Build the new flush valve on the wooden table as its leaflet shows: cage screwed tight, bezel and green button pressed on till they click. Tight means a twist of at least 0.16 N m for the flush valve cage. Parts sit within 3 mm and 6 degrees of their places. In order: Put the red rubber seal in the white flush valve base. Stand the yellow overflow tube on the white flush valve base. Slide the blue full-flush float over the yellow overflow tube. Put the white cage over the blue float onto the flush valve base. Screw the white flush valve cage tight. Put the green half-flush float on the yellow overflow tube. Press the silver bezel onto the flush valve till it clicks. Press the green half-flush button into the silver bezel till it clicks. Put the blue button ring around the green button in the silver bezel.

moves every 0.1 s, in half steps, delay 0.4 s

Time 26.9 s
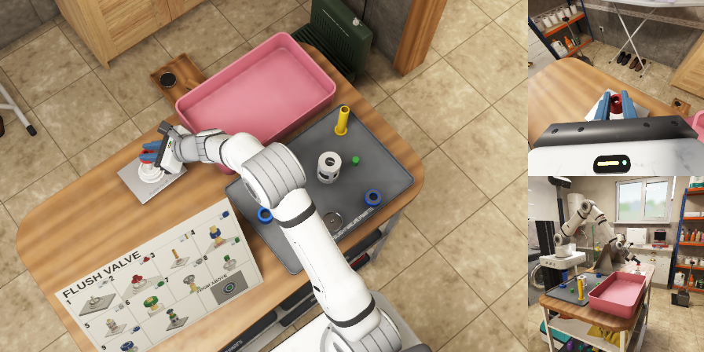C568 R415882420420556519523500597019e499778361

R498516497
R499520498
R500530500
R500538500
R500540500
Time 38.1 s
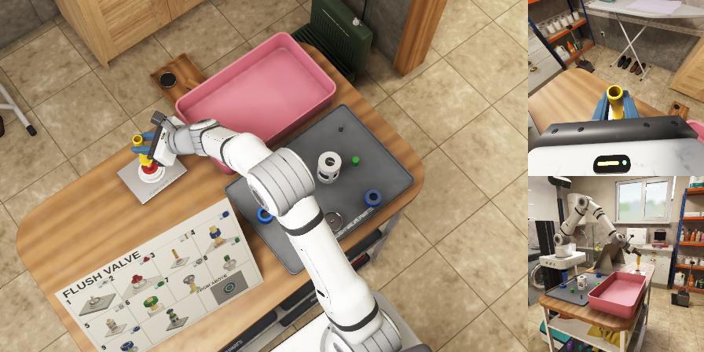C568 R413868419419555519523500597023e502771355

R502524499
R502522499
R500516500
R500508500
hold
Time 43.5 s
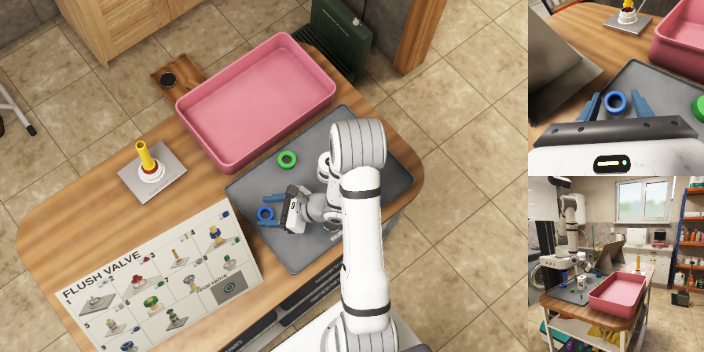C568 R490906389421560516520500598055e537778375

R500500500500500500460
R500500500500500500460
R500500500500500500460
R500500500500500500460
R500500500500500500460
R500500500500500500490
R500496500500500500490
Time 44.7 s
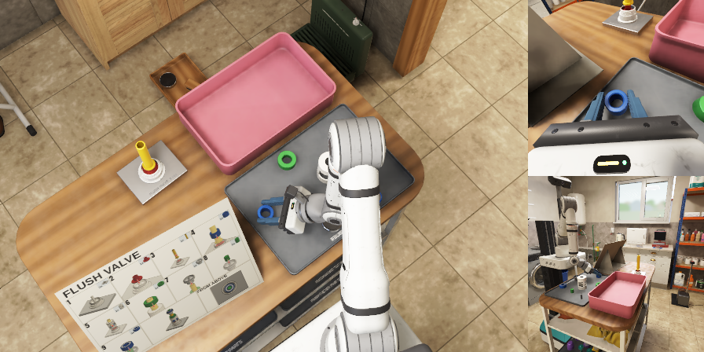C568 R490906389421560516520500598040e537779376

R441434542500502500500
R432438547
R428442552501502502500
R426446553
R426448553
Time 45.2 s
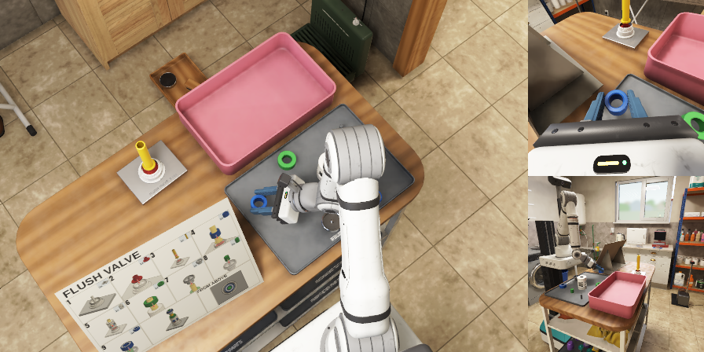C568 R484894393421560516520500598040e534768366

R425448551
R424450549500502500500
R423452547
R421452547
R419452543501502502500
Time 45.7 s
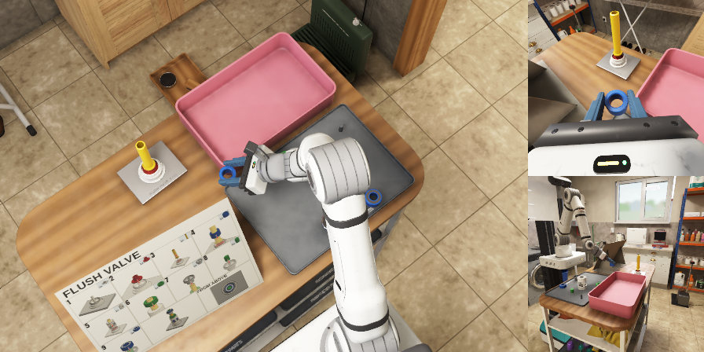C568 R464879406421559516521500598040e525762356

R416452538
R413452528503502501500
R414456518
R419468499500502500500
R428482485
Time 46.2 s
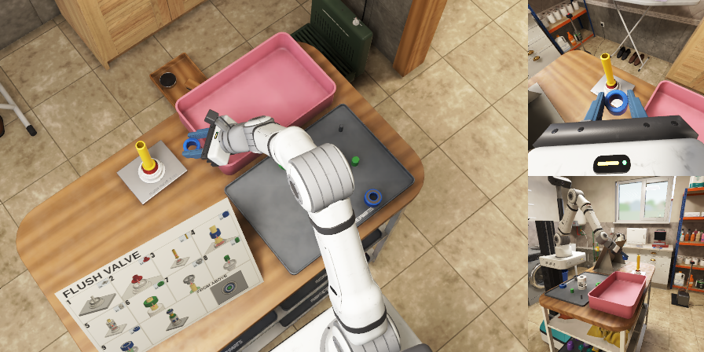C568 R443865418421559517522501598040e518762353

R443500479
R459514484
R473514492
R484510500
R493506499
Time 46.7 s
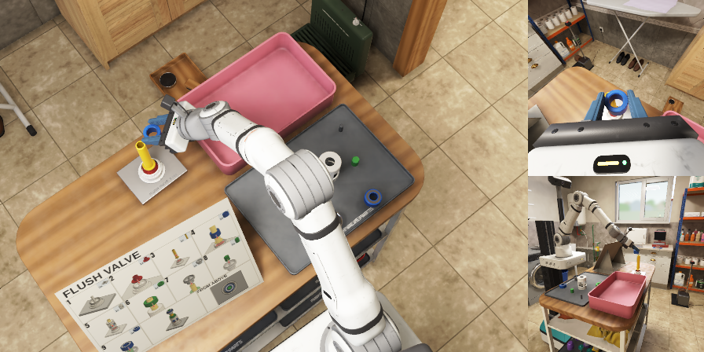C568 R420856421422559518523500597040e509764351

R497502499
hold
hold
R500500500
R500508500
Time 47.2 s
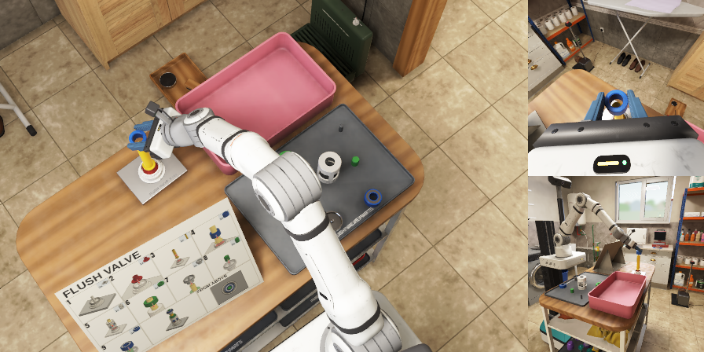C568 R413859419422559518523500597040e504766351

R500516500
R499516498
R499516498
R502518499
R502524499
R500536500
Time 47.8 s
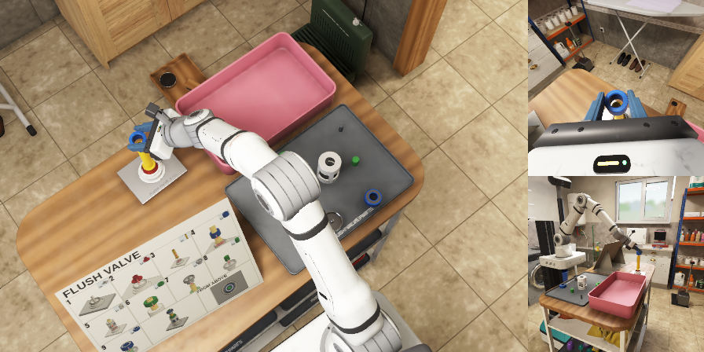C568 R413860419421559518523500597040e504767352

R500550500
R500564500
R502572499
R502570499
R502564499
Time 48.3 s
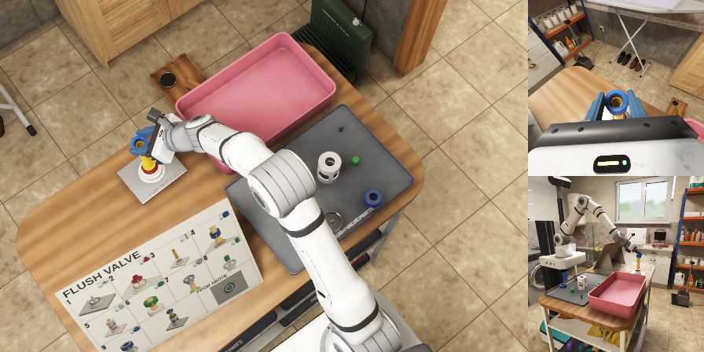C568 R413867419421559518523500597040e502770354

R500550500
R500538500
R501524497
R501514497
hold
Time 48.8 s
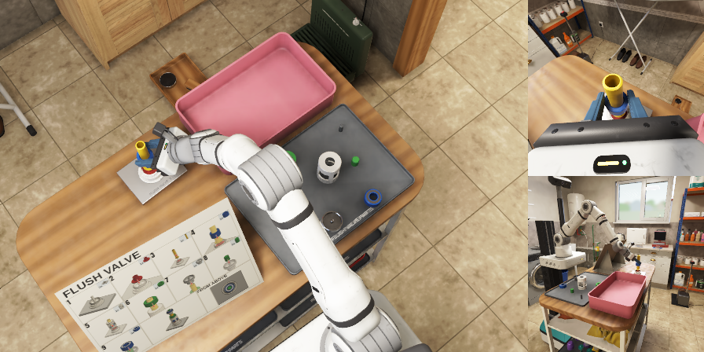C568 R413885419421559518523500597040e497780361

hold
hold
R500500500500500500516
hold
hold
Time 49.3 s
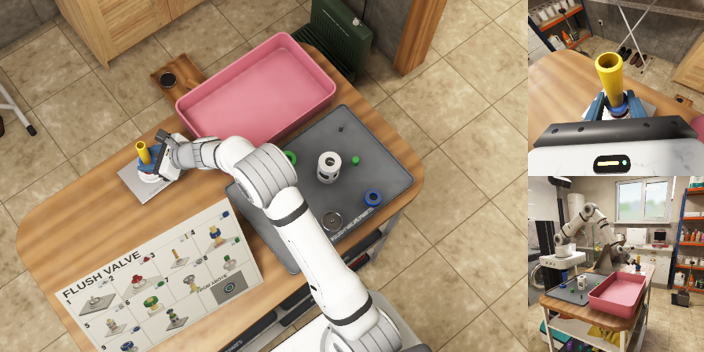C568 R413891418421559518523500597040e495783363

hold
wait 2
R506496499
R514490497
R530476492
R546462488
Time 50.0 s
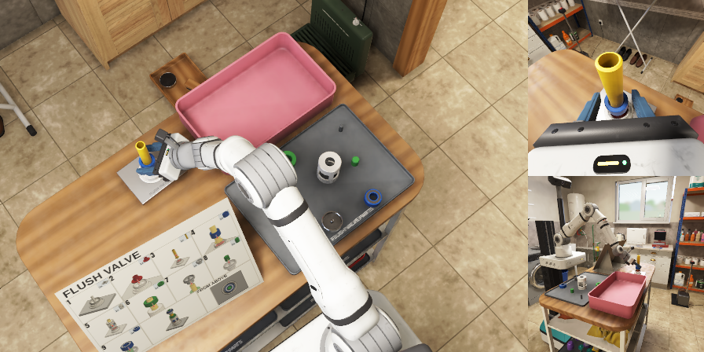C568 R413891418421559518523500597056e495784363

R566458486500502496500
R584462490497504490500
R595472493496508484500
R604482497493512479500
R610490500491514475504
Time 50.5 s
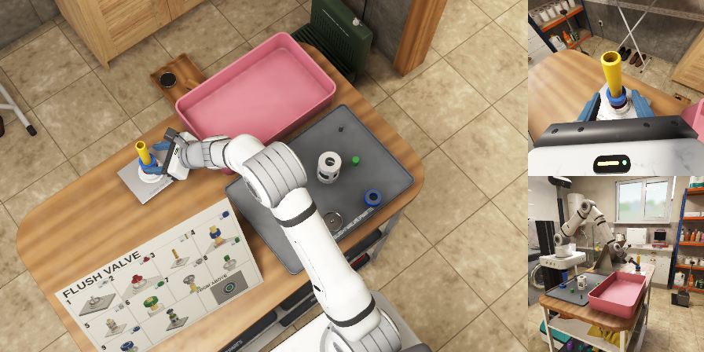C568 R421885417422559519523500597056e499778361

R613496501491516471500
R611500502490518469509
R609502503488518470500
R610504505488518470506
R608506504485518469500
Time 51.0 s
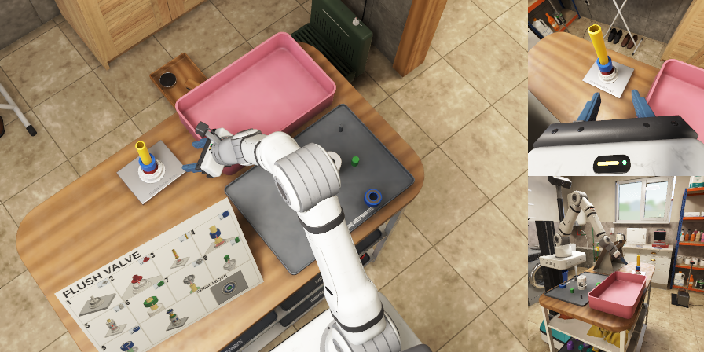C568 R448880416435573522533501594059e513765355

R607508502483518470505
R608508504483518470500
R609508503483518470505
R612508504482518471500
R614512503483518473506
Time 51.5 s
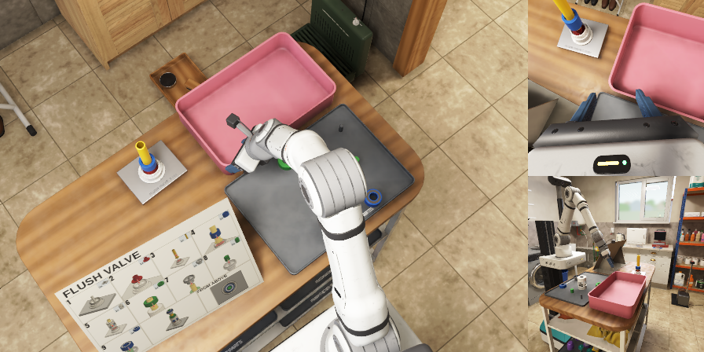C568 R477881416461590521548501588075e523758349

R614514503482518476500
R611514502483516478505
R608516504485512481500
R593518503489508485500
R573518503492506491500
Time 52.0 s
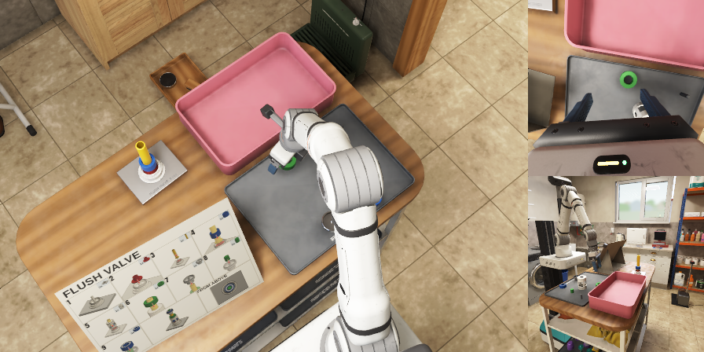C568 R507884417487599510562500579087e530757351

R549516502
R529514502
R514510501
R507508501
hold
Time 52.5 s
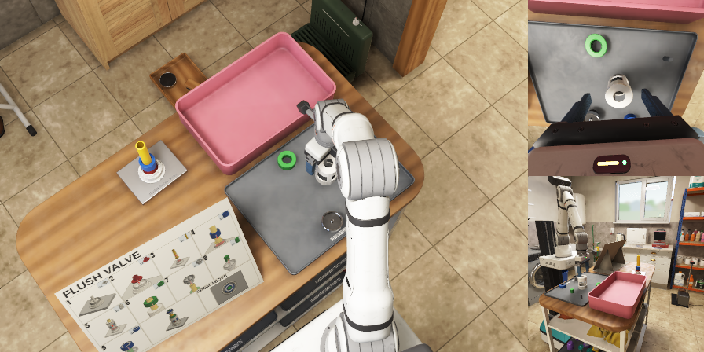C568 R531888418499600500568501573092e538760356

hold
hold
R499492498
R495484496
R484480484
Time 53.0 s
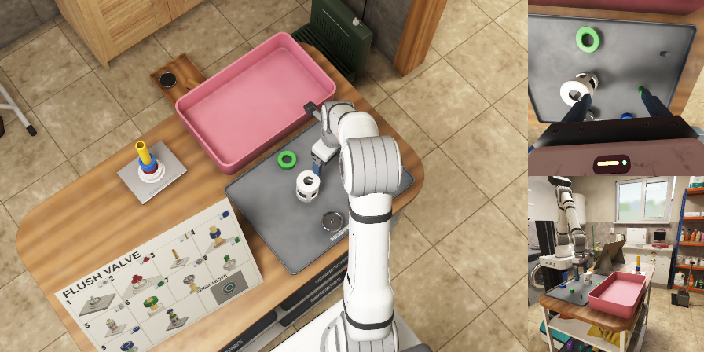C568 R534890418500600500568500573092e540761358

R470484471
R457494460
R450504455
R457510460
R469512469
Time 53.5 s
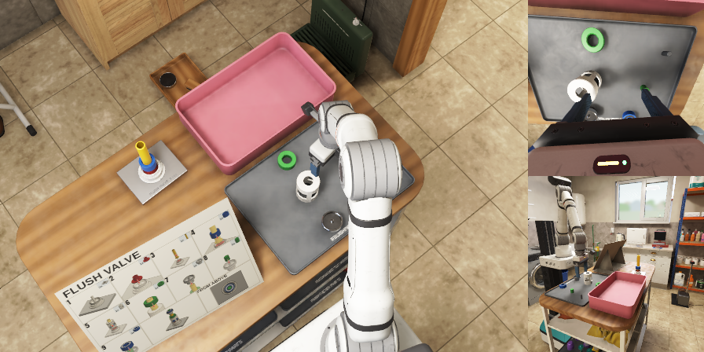C568 R531887416500600500568500573092e539759356

R480510481
R487508489
R493506495
R498506497
hold
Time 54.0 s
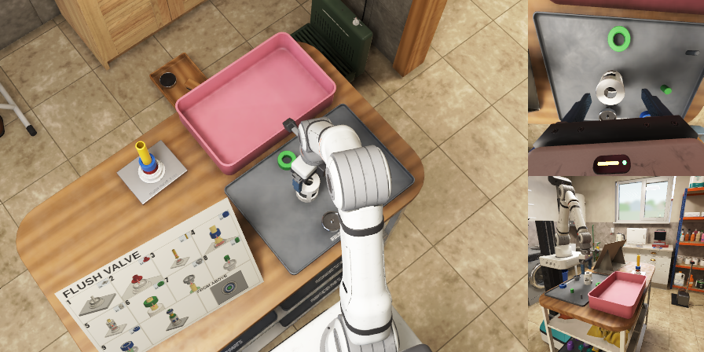C568 R521889406500600500568500573092e534757351

R500500500
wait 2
R500500500500500500495
R501504497
R501508497
R501512497500500500489
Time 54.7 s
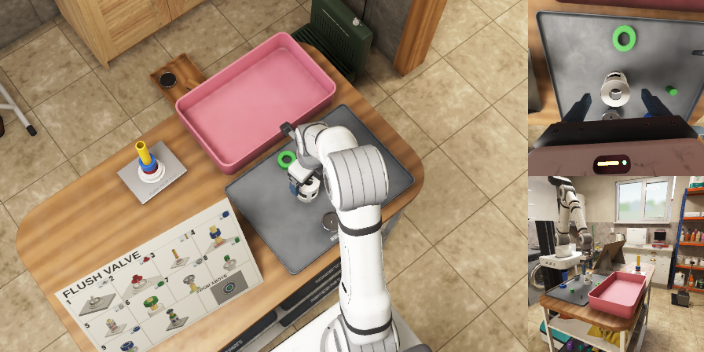C568 R520890405500600500568500573092e533757351

R499512498
R499512498
R502510499502500499494
R502510499
R500510500
R500508500
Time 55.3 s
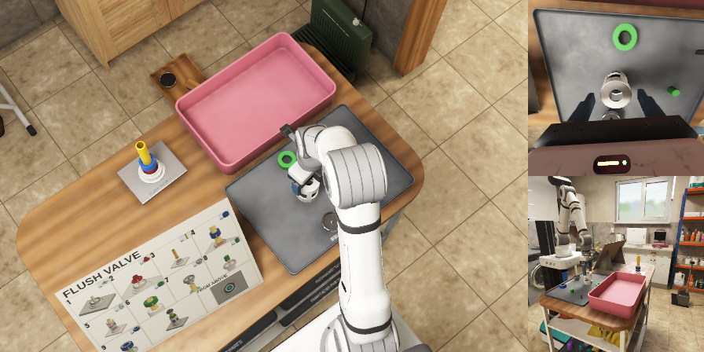C568 R520892404500600500568500573078e532758353

hold
hold
hold
R500498500500500500460
R500498500500500500460
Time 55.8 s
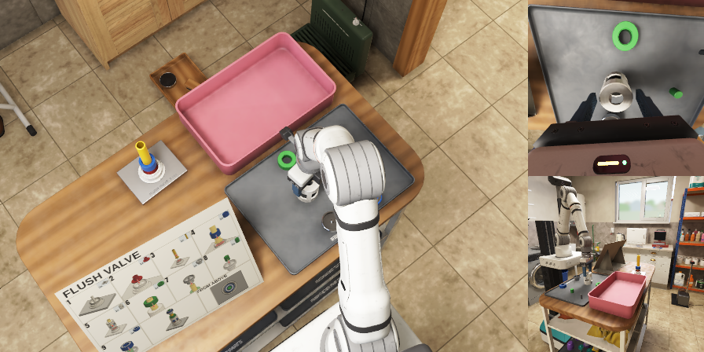C568 R520895404500600500568499573072e532759354

R500500500500500500460
R500500500500500500460
R500500500500500500460
R500500500500498500490
R500494500500498500490
R500484500498500501490
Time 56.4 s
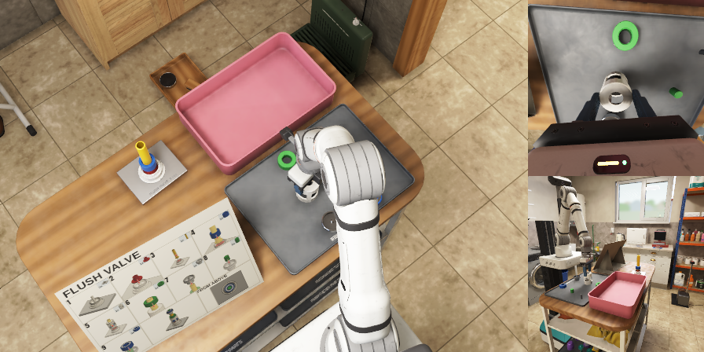C568 R520895404500600501568499573058e532759354

R491466500500500500500
R474446503500496500500
R456434507500486500500
R443436509500474500500
R437444510500466500500
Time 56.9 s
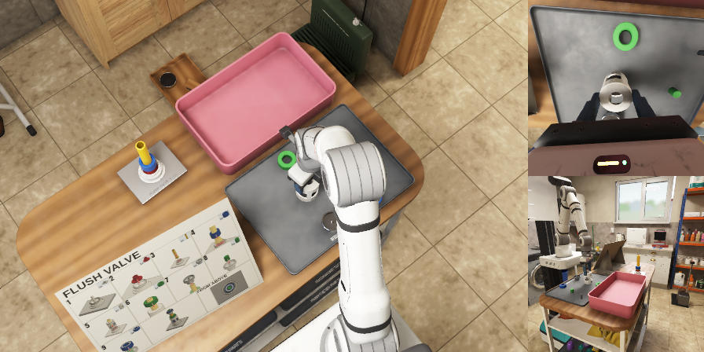C568 R520893404500600500568500573058e532759353

R439454509498462501500
R442462507498462501500
R447466507501462502500
R447468507501462502500
R449470508500462500500
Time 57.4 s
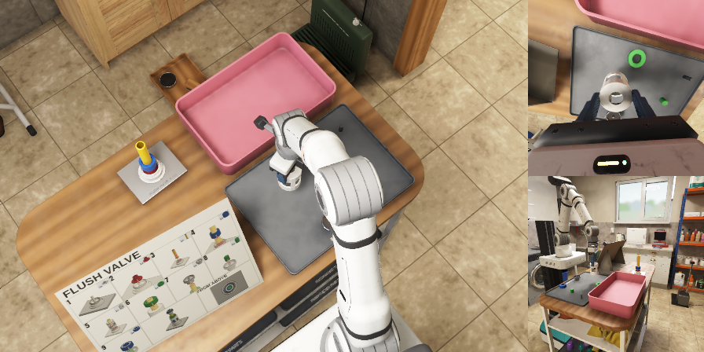C568 R506877406501600501551499586058e529754344

R451474507500462500500
R453476506498462501500
R455476505498462501500
R454478507500464500500
R454478507500464500500
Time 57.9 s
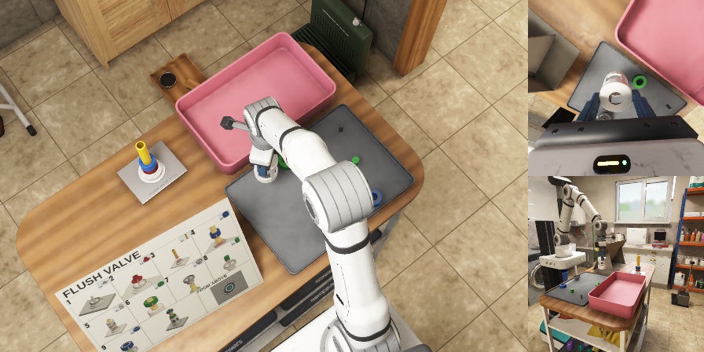C568 R492868408500600501518499598058e524753342

R456478507500462500500
R455480505501462502500
R455480505501462502500
R455480505500462500500
R454480507498462501500
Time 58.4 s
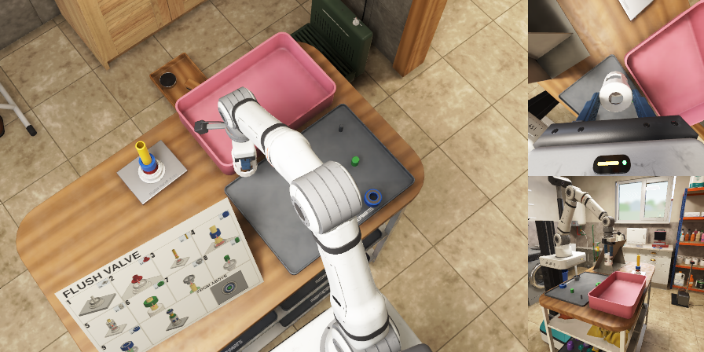C568 R479862409501600500482500598058e520754342

R454482507498462501500
R453482506500462500500
R453482506500462500500
R450482505500462500500
R449482508501464502500
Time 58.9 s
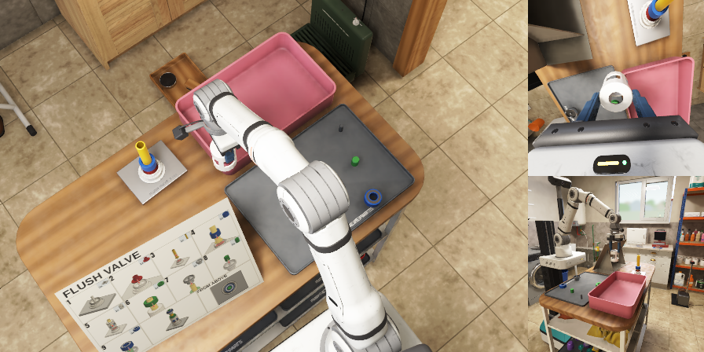C568 R467857411500600500449500586058e515757343

R447484507501464502500
R445482508500462500500
R440482508500462500500
R438484507500462500500
R433484508500462500500
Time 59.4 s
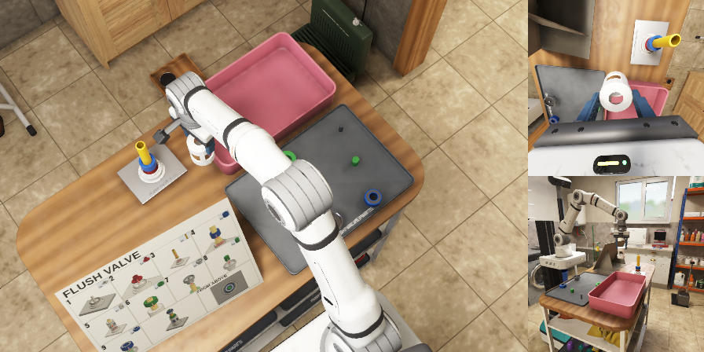C568 R453852412500600500422500563058e509760345

R425486510500464500500
R416488513498466501500
R417494512498472501500
R429500508501486502500
R447504504
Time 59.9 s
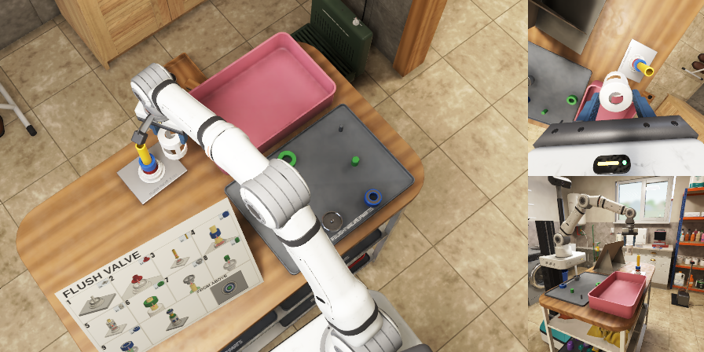C568 R436847414500600500405500531058e499767348

R468506504
R481506504
R490502503
R496500500
hold
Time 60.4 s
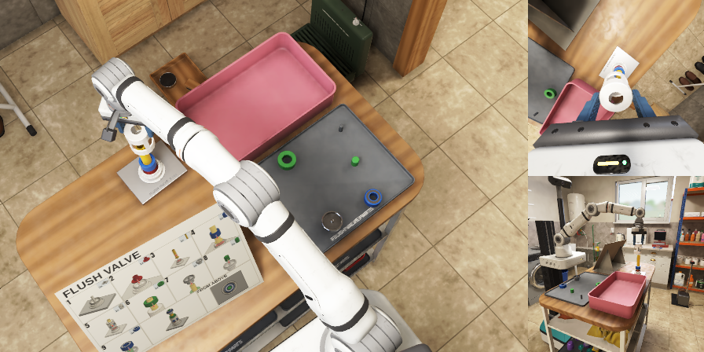C568 R418847417500600500401500516058e487781354

hold
hold
R503510501
R504526503
R504550503
R501568502
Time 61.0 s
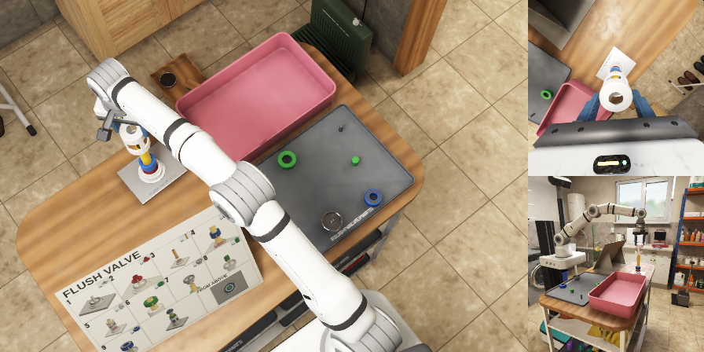C568 R416847417500600500401500516058e485784355

R500568500
R500556500
R502538499
R502524499
R501512497
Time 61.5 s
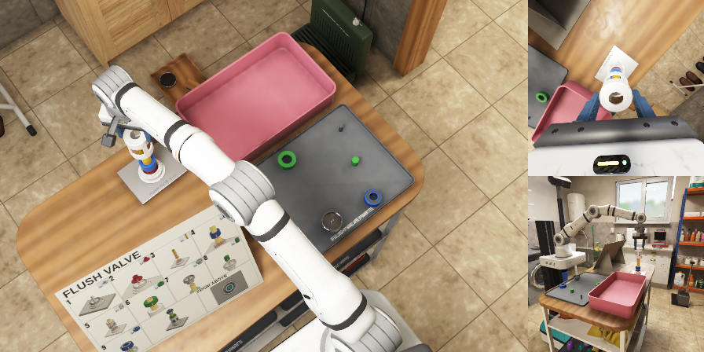C568 R416857418500600500401500516058e484786356

R500506500
hold
R500500500
hold
hold
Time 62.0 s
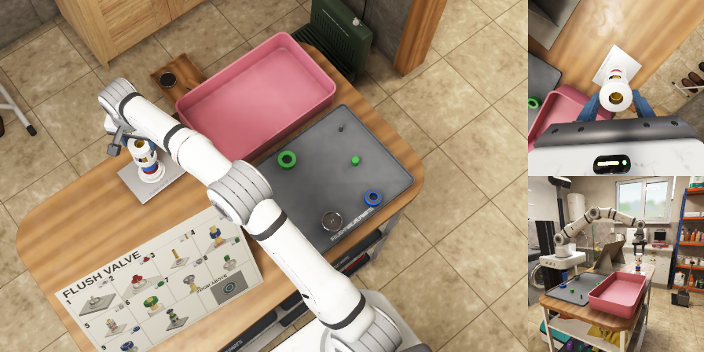C568 R416867418500600500401500516058e483788356

hold
R500506500
R500512500
R502516499
R502514499
R500520500
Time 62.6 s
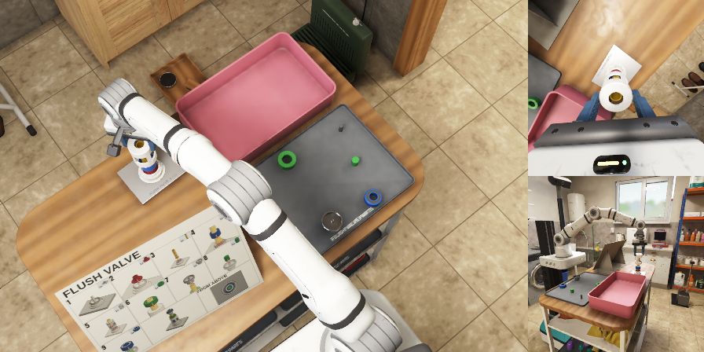C568 R416868418500600500401500516058e483788357

R500528500
R500538500
R500542500
R500540500
R502532499
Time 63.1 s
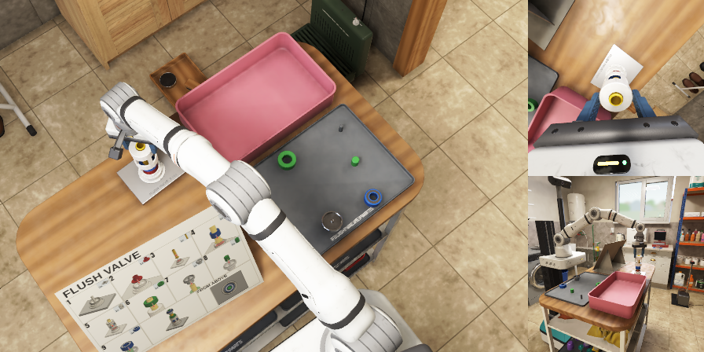C568 R416873418500600500401500516058e482789357

R502522499
R500512500
R500508500
R500506500
hold
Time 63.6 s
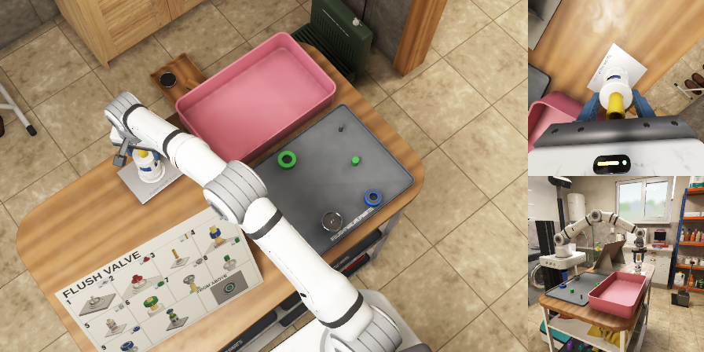C568 R416883418500600500401500516058e481793359

hold
R499502498500542500500
R499504498500586500500
R499504498500602500500
R499504498500604500500
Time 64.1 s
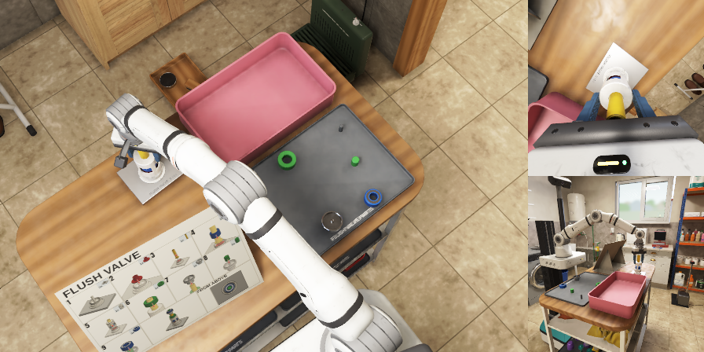C568 R416884418499600500401499516058e481794359

R499504498500604500500
R499504498500604500500
R499504498500604500500
R499504498500606500500
R497504499500606500500
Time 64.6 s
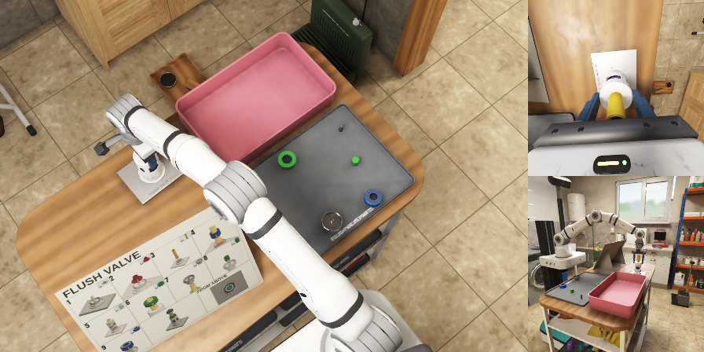C568 R416885418499600500442499581058e481794359

R497504499500598500500
R498504501500560500500
R498502501500522500500
hold
hold
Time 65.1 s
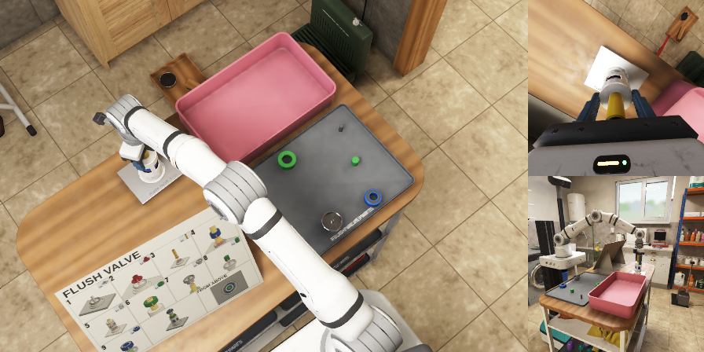C568 R416885418500600500534500594058e480794359

R500500500
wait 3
R500500500500500500514
R500500500500500500509
hold
hold
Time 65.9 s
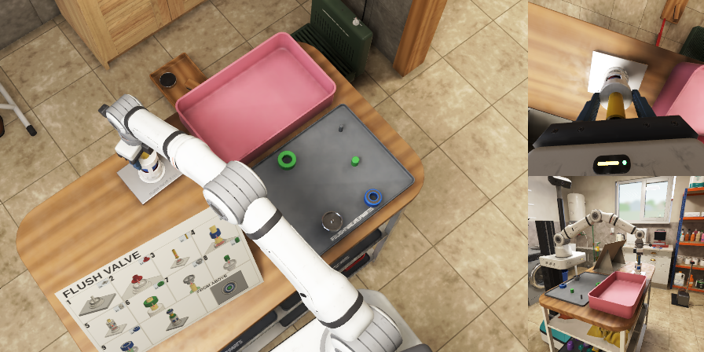C568 R416885418500600500550500587058e481794359

R500500500500496500500
R500500500500464500500
R500502500500420500500
R500502500500396500500
R500500500500390500500
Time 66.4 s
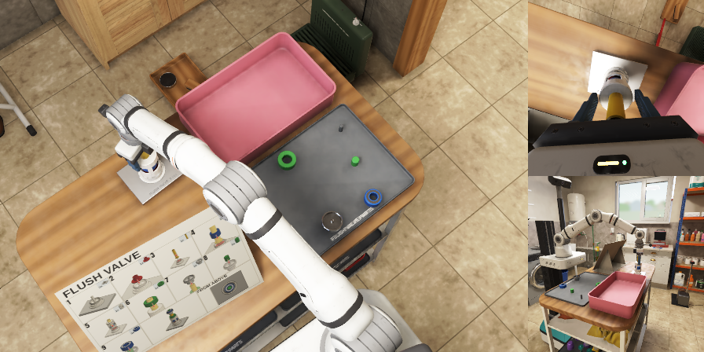C568 R416885418500600500550500587067e481794359

R500498500500390500500
R500498500500390500500
R500500500499390498500
R500500500499388498500
R499500498498388501500
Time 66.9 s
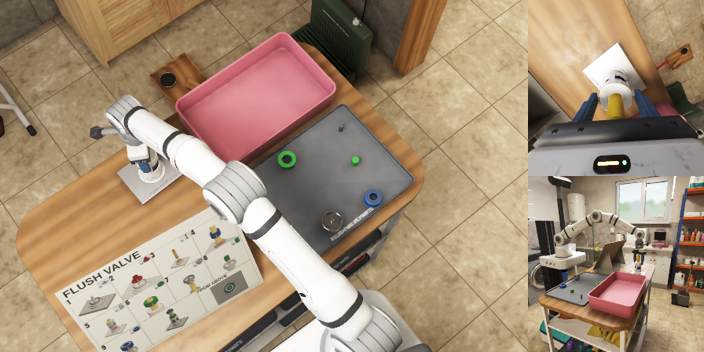C568 R416885418499600501472499596067e480794359

R502498499498390501500
R502498499500390500500
R500500500500390500500
R500500500500390500500
R500500500500390500500
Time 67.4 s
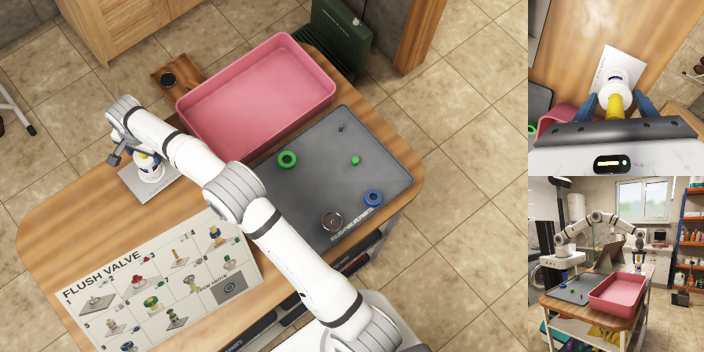C568 R416885418500600500403500525067e480794359

R500498500500390500500
R500498500500390500500
R500500500500390500500
R502500499500390500500
R502500499500390500500
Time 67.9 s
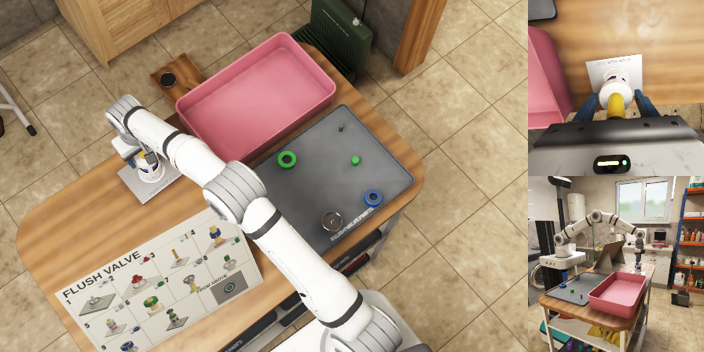C568 R416885418500600500428500430067e480794359

R500498500500390500500
R500498500500388500500
R500500500500388500500
R500500500500390500500
R500498500500390500500
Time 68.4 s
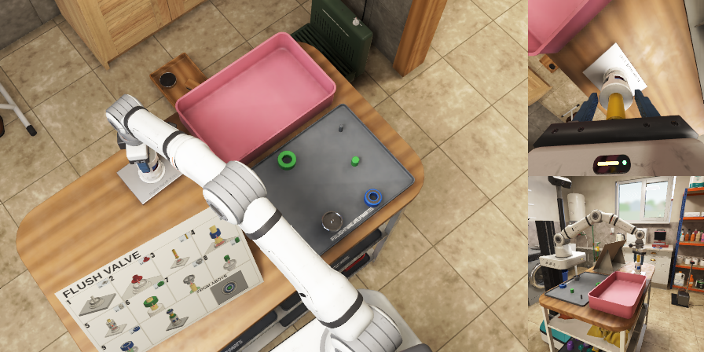C568 R416885418500600500523500403067e480794359

R500498500500390500500
R500498500500390500500
R502500499500390500500
R502500499500392500500
R500500500500426500500
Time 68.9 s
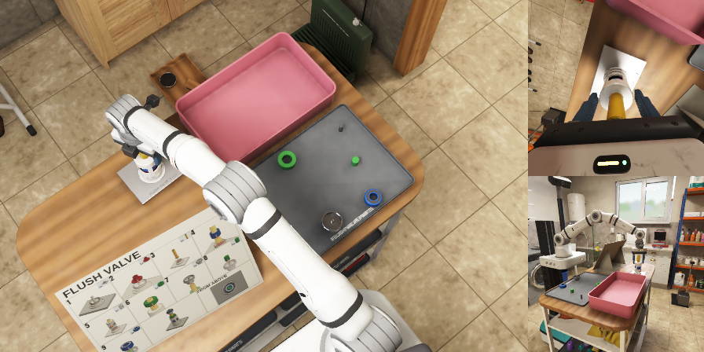C568 R416885418500600500595500470067e480794359

R500498500500470500500
hold
R500500500500500500460
R500500500500502500460
R499500498500502500460
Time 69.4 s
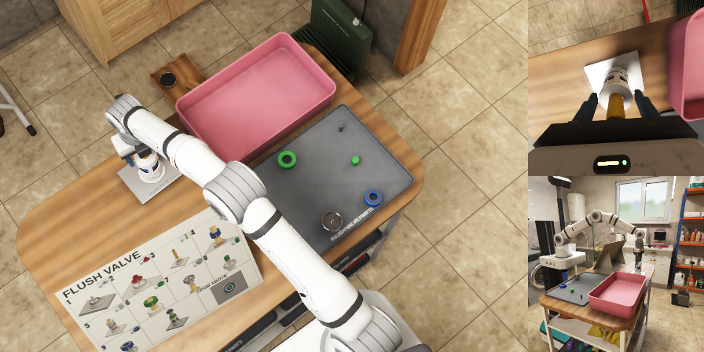C568 R416885418500600500586500551067e480794359

R499498498500500500460
R499498498500500500490
R501498497500500500490
R500498500500500500490
hold
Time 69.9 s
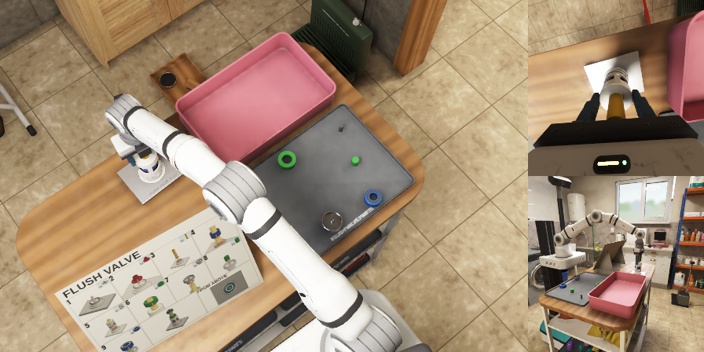C568 R416885418500600500586500551058e480794359

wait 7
R502498499500546500500
R502498499500592500500
R499498498500608500500
R499498498500610500500
R499498498500610500500
R499498498500610500500
